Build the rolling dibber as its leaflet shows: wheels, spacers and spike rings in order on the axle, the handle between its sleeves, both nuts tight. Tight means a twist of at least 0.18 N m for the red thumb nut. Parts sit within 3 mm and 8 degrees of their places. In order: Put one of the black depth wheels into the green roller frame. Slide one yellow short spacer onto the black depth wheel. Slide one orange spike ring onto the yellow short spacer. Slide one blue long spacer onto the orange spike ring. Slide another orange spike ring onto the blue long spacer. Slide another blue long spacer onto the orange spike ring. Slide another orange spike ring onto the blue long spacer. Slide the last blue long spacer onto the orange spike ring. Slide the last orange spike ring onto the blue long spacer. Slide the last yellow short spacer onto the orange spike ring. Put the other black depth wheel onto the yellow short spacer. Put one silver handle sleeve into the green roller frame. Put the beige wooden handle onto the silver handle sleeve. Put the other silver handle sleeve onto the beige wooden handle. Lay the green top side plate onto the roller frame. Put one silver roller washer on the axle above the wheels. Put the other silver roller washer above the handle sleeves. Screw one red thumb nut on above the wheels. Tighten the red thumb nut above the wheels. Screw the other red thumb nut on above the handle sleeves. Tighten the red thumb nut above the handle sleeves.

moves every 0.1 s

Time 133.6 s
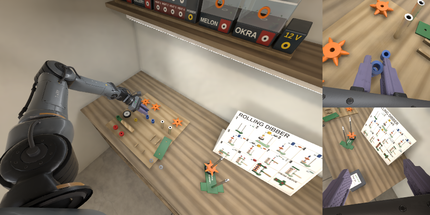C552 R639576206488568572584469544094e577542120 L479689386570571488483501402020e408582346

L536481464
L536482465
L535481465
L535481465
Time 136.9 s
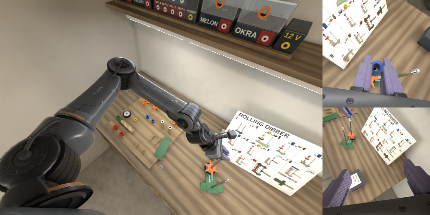C552 R639576206488569572584469544094e577542120 L574650302570571488482500402020e466582352

L502501500e503498499
L500503500e502498499
L499505500
L499507500
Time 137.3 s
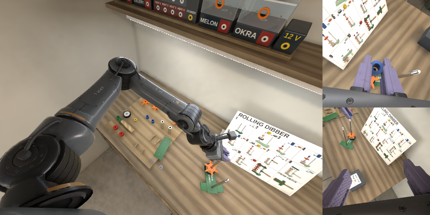C552 R639576206488568572584469544094e577542120 L574652302570571488482501402020e467582352

L500508500
L501509500
L501511500
L500514500
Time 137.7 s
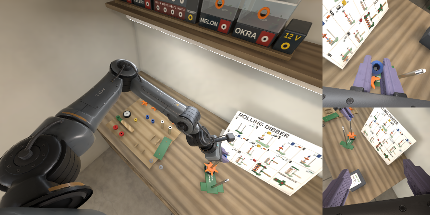C552 R639576206488568572584469544094e577542120 L575656302570571488482500402020e467584352

L499516500
L500519499
L500528499
L499535499
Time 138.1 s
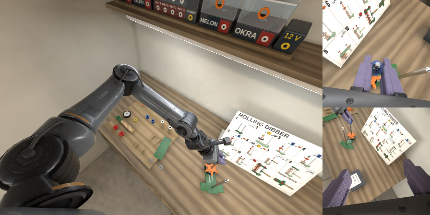C552 R639576206488568572584469544094e577542120 L575665302570571488482501402020e468589350

L499538499
L499538500e506517494
L500538500
L501537500
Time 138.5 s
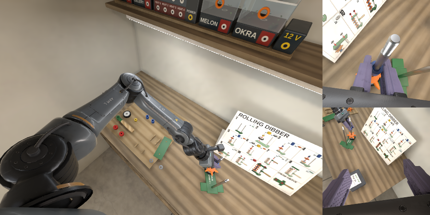C552 R639576206488569572584469544094e577542120 L575680302570571488482500402020e471597348

L500532500
L500526500
L500520500
L500515500500500500518
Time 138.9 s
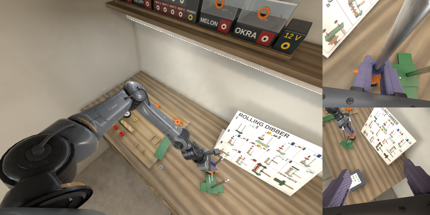C552 R639576206488569572584469544094e577542120 L575694302570571488482500402020e473604345

L499508500
hold
hold
hold
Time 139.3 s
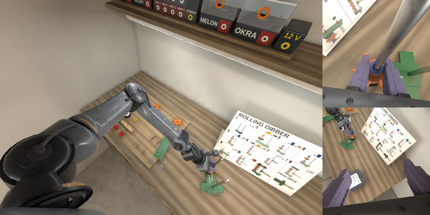C552 R639576206488568572584469544094e577542120 L575696302570571488482500402034e473605344

hold
hold
hold
L488491503
L475482506
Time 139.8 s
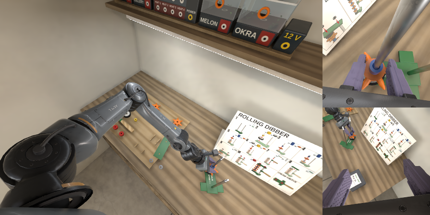C552 R639576206488569572584469544094e577542120 L573694302570571488482500402038e471604345

L470481511
L471483514500499500540
L475486519500493500540
L478490525500486500540e476492506
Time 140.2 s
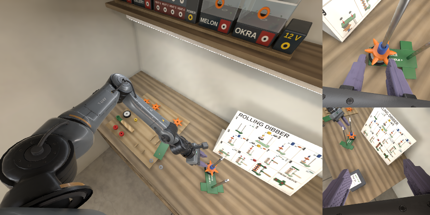C552 R639576206488568572584469544094e577542120 L560687308570571491487501401040e457598351

L480495529500483500540e478493505
L480497533500482500539
L480498535500482500500
L481497534500482500500
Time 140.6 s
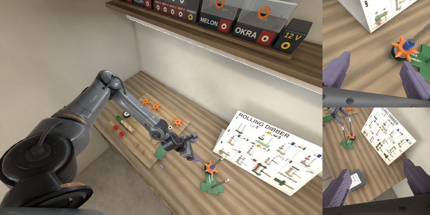C552 R639576206488568572584469544094e577542120 L550685322570571510514500401094e447596352

L482497535500482500500
L481498535500482500500
L480499535500482500500
L480498535500482500500
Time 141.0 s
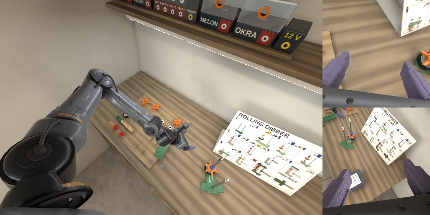C552 R639576206488568572584469544094e577542120 L541684337565571529541500409094e439594352

L480498534501482500500
L480499533501482501500e491496500
L480499533500482500500e493495500
L480498534500482500500e493495500
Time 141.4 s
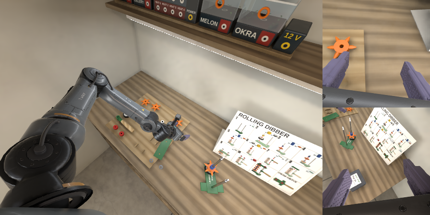C552 R639576206488568572584469544094e577542120 L532683352554571545564500423094e434593352

L479501534500482500500e494497500
L479502534500482500500
L479504534500482500500
L478505535500482501500
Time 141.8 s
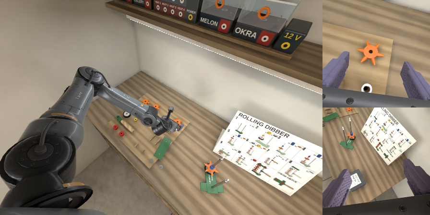C552 R639576206488568572584469544094e577542120 L524684365542571557581500441094e431592352

L478506535500482501500
L479507534500482500500
L479507533501482500500
L478508532500482500500
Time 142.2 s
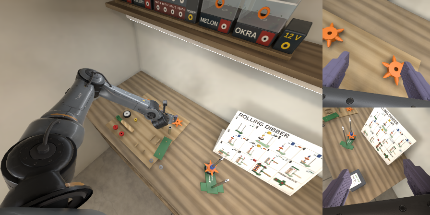C552 R639576206488568572584469544094e577542120 L512687382522571567595500468094e432594351

L478508532500482500500
L478507532500482501500
L478506531500482501500
L478506530500482500500e512505500
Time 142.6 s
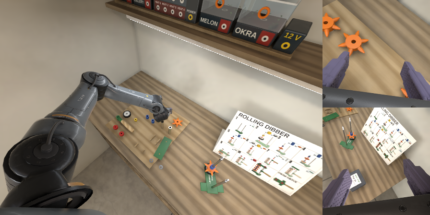C552 R639576206488569572584469544094e577542120 L503690396503571571600501495094e435597351

L478506531500482500500
L479506531500482500500
L480508526500483500500
L482509522500484501500
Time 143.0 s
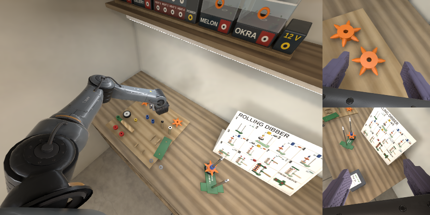C552 R639576206488568572584469544094e577542120 L493693408484571569597500523094e441600350

L488514516500489501500
L493517511
L495512505500499500500
L498504502
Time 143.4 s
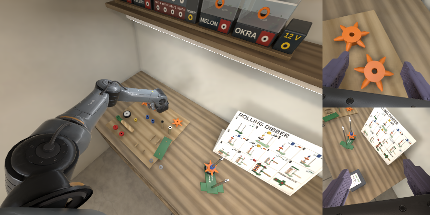C552 R639576206488569572584469544094e577542120 L489699413476571566595501533094e446604349

hold
hold
L500507500501499500500
L500514501
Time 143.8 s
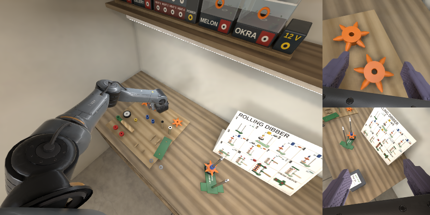C552 R639576206488568572584469544094e577542120 L489701414476571567594501533094e447605349

L501516499
L500513500
L499508500
hold
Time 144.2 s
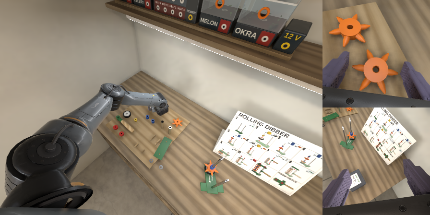C552 R639576206488569572584469544094e577542120 L489706414476570567594501533094e449608347

hold
L500499500500500500474
hold
hold
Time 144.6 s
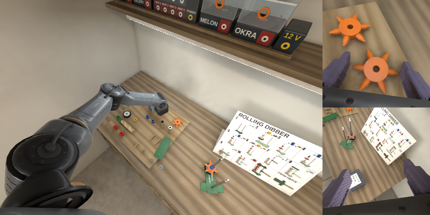C552 R639576206488568572584469544094e577542120 L489706414476570567594501533083e449608348

hold
hold
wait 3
L502485497
L504470493
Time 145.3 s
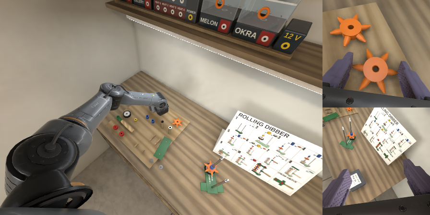C552 R639576206488569572584469544094e577542120 L489704413476570567594500533081e448607348

L510467489499506500500
L516471483499512500500
L520476477500515500500
L523481472500517500500
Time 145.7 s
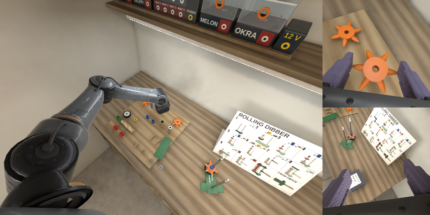C552 R639576206488568572584469544094e577542120 L496691406487571569598500519081e440600351

L525484470500519500500
L526485470500519500500
L527485469500518500500e493490502
L528485468500519500500e495489502
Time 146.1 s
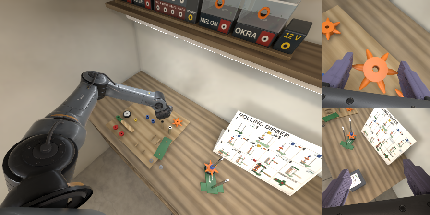C552 R639576206488568572584469544094e577542120 L507683392507571570600501490081e435595351

L527485469500519500500e493490502
L526485469500519500500e494491501
L526484468500518500500
L526484467500518500500
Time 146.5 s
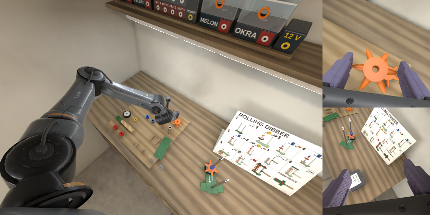C552 R639576206488568572584469544094e577542120 L518677381524571567594501465081e433591352

L526484467500519500500
L527484468500519499500
L527484468500518499500
L526485467499519500500
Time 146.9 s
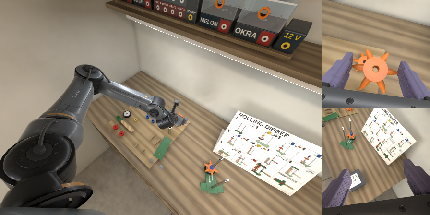C552 R639576206488568572584469544094e577542120 L531670365544571556578501438081e433589352

L525485466499519500500
L525485466500518500500
L525486465500518500500
L525485464500519500500e511496502
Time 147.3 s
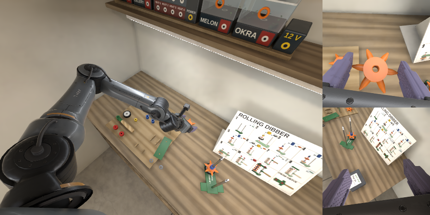C552 R639576206488569572584469544094e577542120 L543663350557571541557501418081e435589353

L524485465500519500500e512494503
L524485466500519500500
L523486466499518500500
L523485466499518500500
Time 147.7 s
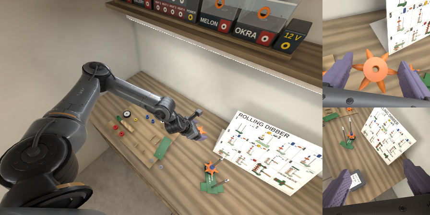C552 R639576206488568572584469544094e577542120 L554656335567571523532501405081e442587354

L523484466500519500500
L523484466500519500500
L522487467500518500500
L520491469500517500500e522495499
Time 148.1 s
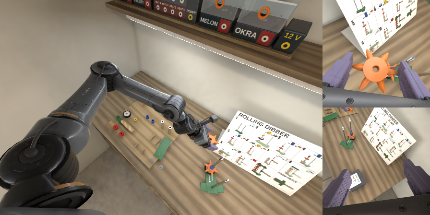C552 R639576206488569572584469544094e577542120 L564650320570571503504501400081e450586354

L516497474499511500500e520498498
L513500481
L507502488
L503501495
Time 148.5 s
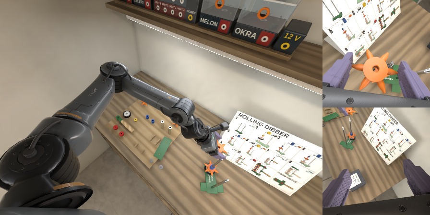C552 R639576206488569572584469544094e577542120 L570650311570571496494500400081e458587353

hold
hold
L504500493
L508500486
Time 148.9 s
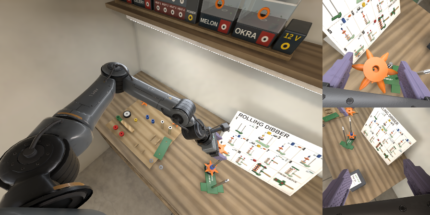C552 R639576206488568572584469544094e577542120 L570650311570571496494500400081e459587353

L509501484
L508501486
L506501489
L504501492
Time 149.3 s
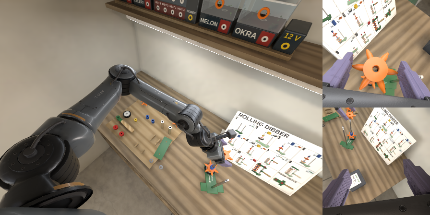C552 R639576206488569572584469544094e577542120 L574650303570571496494500400081e466588351

L502501495
L501501497
L500502499
L500503500
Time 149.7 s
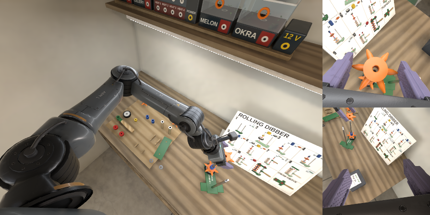C552 R639576206488569572584469544094e577542120 L575651302570571496494500400081e467589351

L500504500
L500506500
L500508500
L500509500
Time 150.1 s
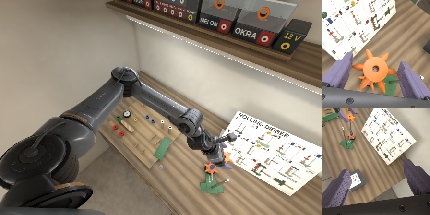C552 R639576206488568572584469544094e577542120 L575653302570571496494500400081e467590350

L500511500
L500514500
L500518500
L500522501
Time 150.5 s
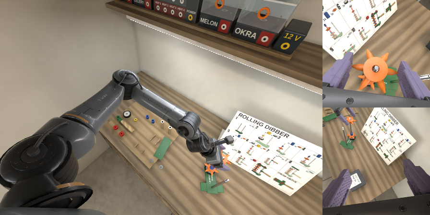C552 R639576206488568572584469544094e577542120 L575659302570571496494500400081e467594350

L500529501e501511497
L500535500
L500539500
L500538499
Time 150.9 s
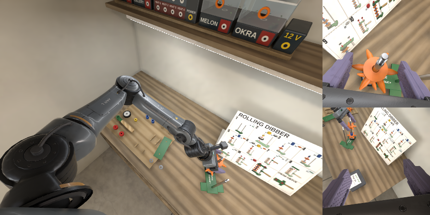C552 R639576206488569572584469544094e577542120 L575674302570571496494500400081e468600348

L499533499
L499528500
L499522500
L499516500500500500514
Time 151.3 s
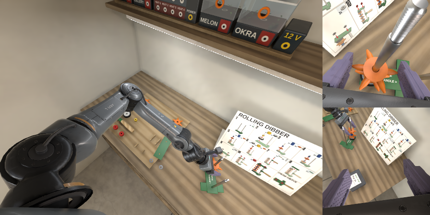C552 R639576206488569572584469544094e577542120 L575687302570571496494500400081e469606345

L499509500
hold
hold
hold
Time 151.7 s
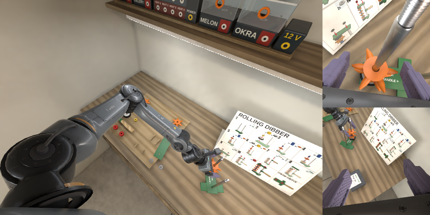C552 R639576206488568572584469544094e577542120 L575689302570571496494500400092e469607344

hold
hold
hold
L488491500
L476483502
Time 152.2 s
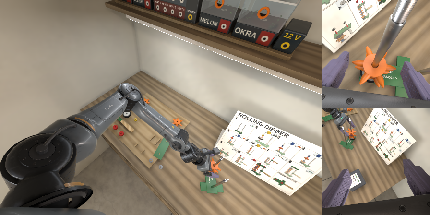C552 R639576206488569572584469544094e577542120 L573688302570571496494500400094e467607345

L470481507
L470482511500500500460
L467484518500500500460
L463487527500500500460e457480510
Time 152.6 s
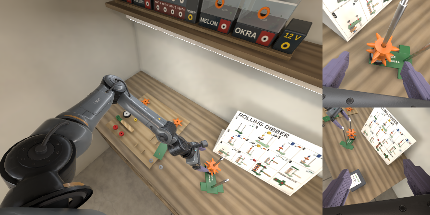C552 R639576206488568572584469544094e577542120 L557679308570571496494501400094e452600350

L462490534500499500500e455477508
L464492538
L466493539500500500460
L465493538500499500472
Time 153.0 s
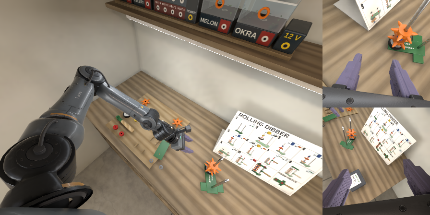C552 R639576206488568572584469544094e577542120 L540675325570571497495501400044e432591352

L464493537
L463494537
L463498539
L463502539500499500500
